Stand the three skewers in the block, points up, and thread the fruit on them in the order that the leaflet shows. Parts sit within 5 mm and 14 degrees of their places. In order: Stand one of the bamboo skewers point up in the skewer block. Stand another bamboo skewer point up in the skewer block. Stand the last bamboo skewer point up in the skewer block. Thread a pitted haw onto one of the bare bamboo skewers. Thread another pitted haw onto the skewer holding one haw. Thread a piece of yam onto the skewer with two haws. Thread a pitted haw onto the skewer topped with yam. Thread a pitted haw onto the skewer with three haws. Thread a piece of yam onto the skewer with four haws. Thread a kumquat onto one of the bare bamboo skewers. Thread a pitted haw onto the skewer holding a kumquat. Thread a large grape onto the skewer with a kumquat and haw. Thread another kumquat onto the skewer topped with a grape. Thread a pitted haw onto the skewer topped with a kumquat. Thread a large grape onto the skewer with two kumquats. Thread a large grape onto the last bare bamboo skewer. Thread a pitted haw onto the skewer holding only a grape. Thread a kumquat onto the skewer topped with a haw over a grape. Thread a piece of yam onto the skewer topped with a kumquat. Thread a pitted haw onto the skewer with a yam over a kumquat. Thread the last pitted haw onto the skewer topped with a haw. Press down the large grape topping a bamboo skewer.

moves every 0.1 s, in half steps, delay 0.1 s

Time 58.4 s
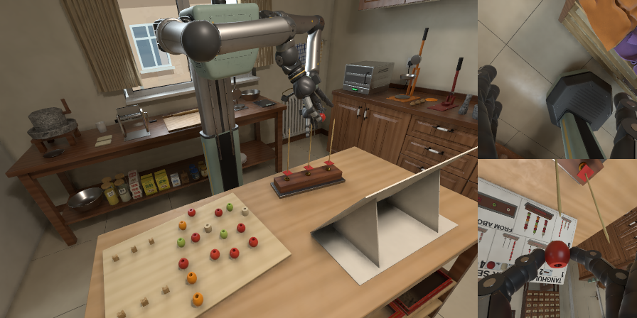C530 R569570437546584471552501585024t500478644i523594637m500520646r477588640e479499414 L595638552510599487454493411126t500576645i523426647m500426647r477426647e605502602

R569492551e578458554
R548492537e552488539
R527498525e532498526
R508496511e514500512
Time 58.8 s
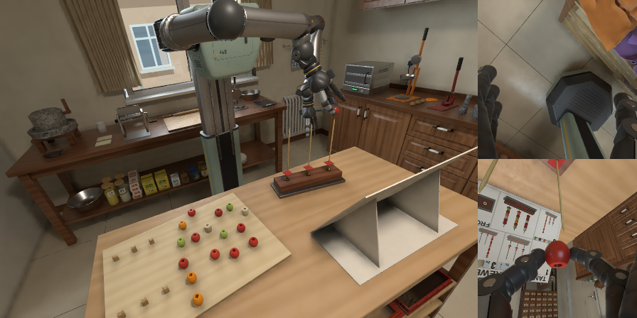C530 R582570446546584471552501585024t500478644i523594637m500520646r477588640e491493422 L595638552510599487454493411126t500576645i523426647m500426647r477426647e605502601

R500498503
hold
R497498502
hold
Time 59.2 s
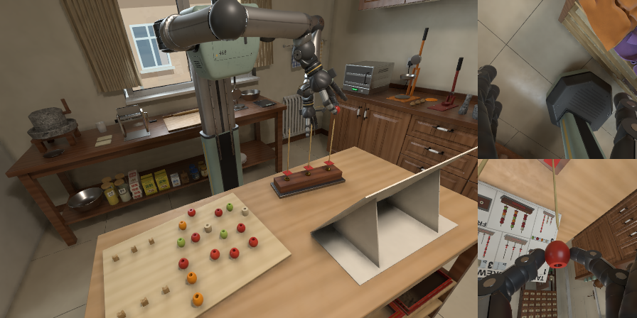C530 R582570446546584471552501585024t500478644i523594637m500520646r477588640e491493423 L594638552510599487454493411126t500576645i523426647m500426647r477426647e605503602

hold
R496498501
hold
hold
hold
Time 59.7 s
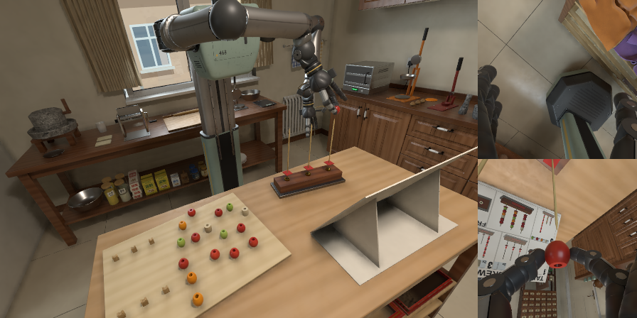C530 R582570446546584471552501585024t500478644i523594637m500520646r477588640e491493423 L595638552510599487454493411126t500576645i523426647m500426647r477426647e605503602

R495508504
R496520505
R498528504
R497530500
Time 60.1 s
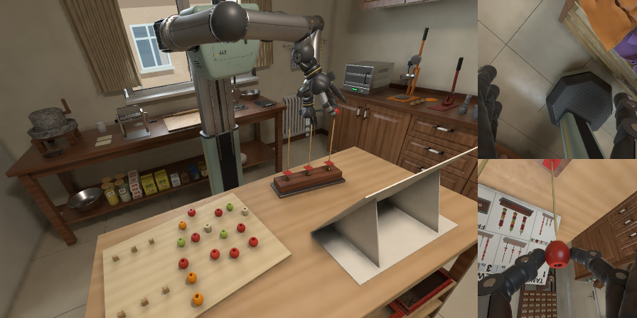C530 R582573446546584471552501585024t500478644i523594637m500520646r477588640e492496423 L595638552510599487454493411126t500576645i523426647m500426647r477426647e605503602

R496536501
R496542501
R497562500
R496582498e503546508
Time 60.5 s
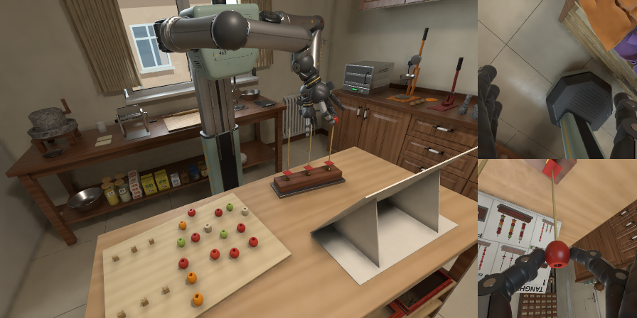C530 R582584446546584471552501585024t500478644i523594637m500520646r477588640e492502423 L594638552510599487454493411126t500576645i523426647m500426647r477426647e605503602

R497592500e503548508
R497598500e504552512
R498598501
R497596500
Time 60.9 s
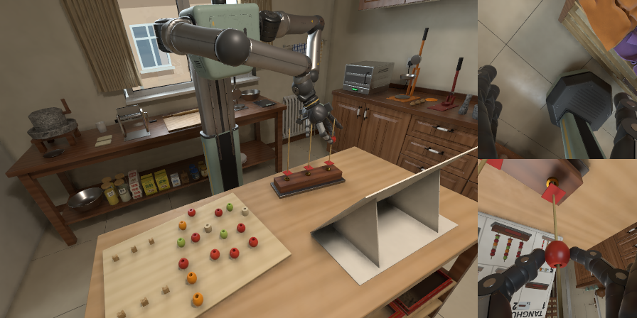C530 R582606446546584471552501585024t500478644i523594637m500520646r477588640e493513426 L595638552510599487454493411126t500576645i523426647m500426647r477426647e605502602

R496584501
R496568501t500502500m500495499r500504497
R496548501t500501500m500498500r500501499
R496528501t500500499m500501500r500501500
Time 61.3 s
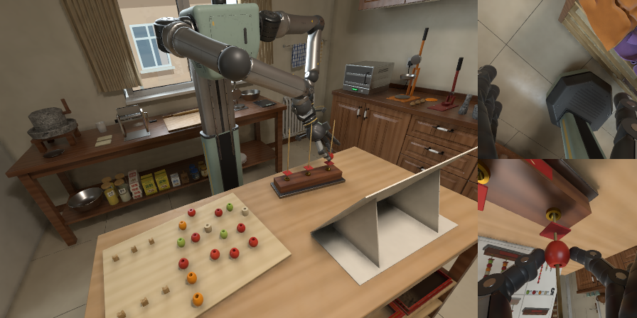C530 R582621446546584471552501585024t500478645i523594637m500520646r477588641e493523429 L594638552510599487454493411126t500576645i523426647m500426647r477426647e605502602

Rt500499500e505504506
R497500502m500501500r500502499
Rt500499500m500501500
Rt500497500m500503500r500499501
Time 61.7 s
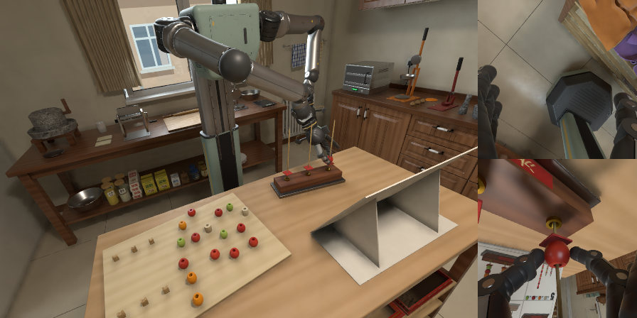C530 R582623446546584471552501585027t500477645i523594637m500521646r477589640e493523429 L595638552510599487454493411126t500576645i523426647m500426647r477426647e605502602

R497498500t500492500i500503498m500507500r500504497
R496498501i500506495r500508494
R489496508t500495500i500505496r500506496
R483494520i500507494r500511492
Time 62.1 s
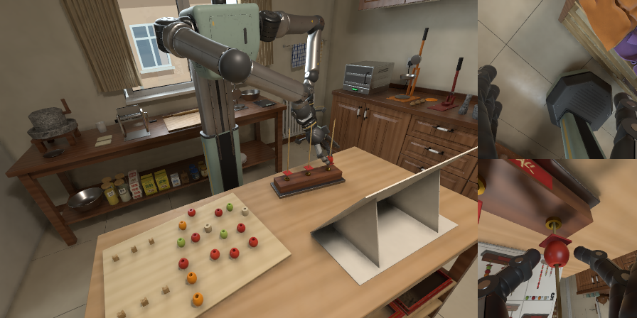C530 R581622447546584471552501585040t500470645i523597634m500528646r477592638e493523429 L595638552510599487454493411126t500576645i523426647m500426647r477426647e605502602

R470492540i500504497m500501500r500508494
R456490558i500504496r500507494e500506503
R437492553i500503497e490506493
R420496533500502500500r500503497e475508481
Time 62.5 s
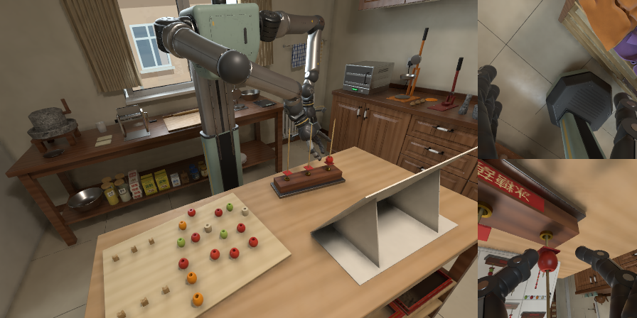C530 R570621458546584471552500585041t500469645i523601630m500528646r477601631e491524428 L595638552510599487454493411126t500576645i523426647m500426647r477426647e605502602

R405500507r500502498e459504466
R398500487500502500500e447498457
R395502474500502500500e439492453
R396502469500502500500e435486454
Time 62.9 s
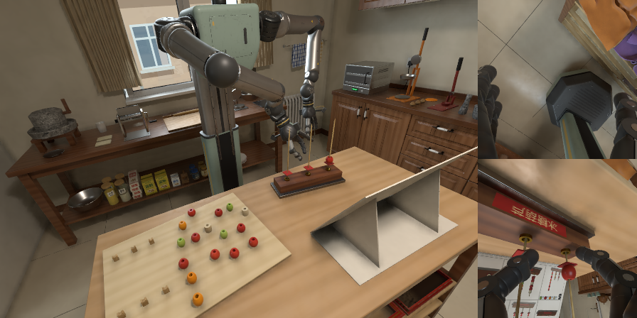C530 R551621455546584471554500584041t500469645i523602629m500528646r477602629e480524419 L594638552510599487454493411126t500576645i523426647m500426647r477426647e605503602

R398502465500502500500e432480456
R399504463500504500500e429480459
R401504462
R401504462500502500500e399488463
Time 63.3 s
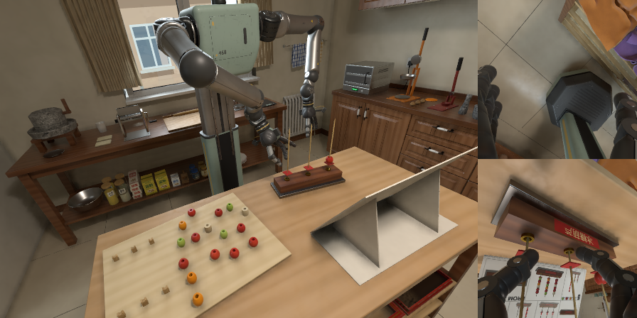C530 R529622447545584470555500583041t500469645i523602629m500528646r477602629e463519409 L594638552510599487454493411126t500576645i523426647m500426647r477426647e605503602

R401504459500502500500e375498467
R399504459500502500500e362500477
R399504456500502500500e356498489
R403504458500502500500e354500503
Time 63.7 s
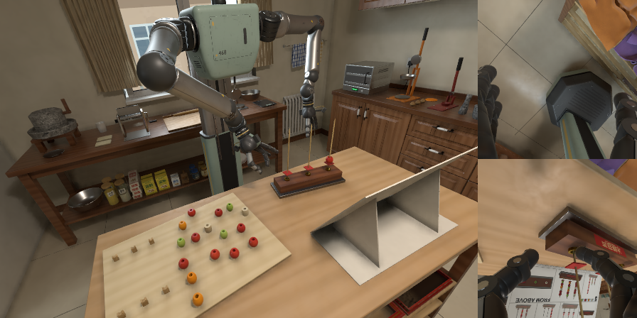C530 R505623437544584469557500582041t500469645i523602629m500528646r477602629e434518404 L594638552510599487454493411126t500576645i523426647m500426647r477426647e605503602

R399506459499502498500e346504519
R400506461499502498500e342506537
R401504459499502498500e344502553
R400506458499502498500e354498566
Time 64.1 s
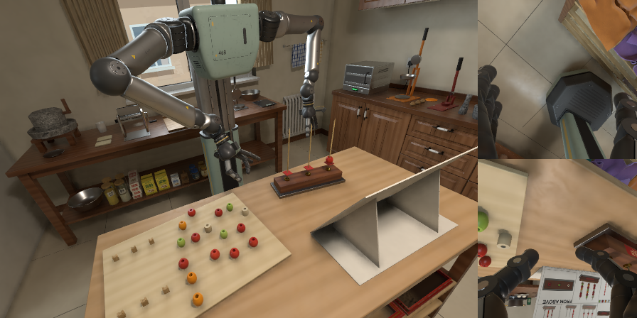C530 R483625428544584468559500581041t500469645i523602629m500528646r477602629e400519411 L594638552510599487454493411126t500576645i523426647m500426647r477426647e605502602

R401508459499502498500e372488570
R401508459e389480572
R403506458500502500500e406472569
R399506456e426462558
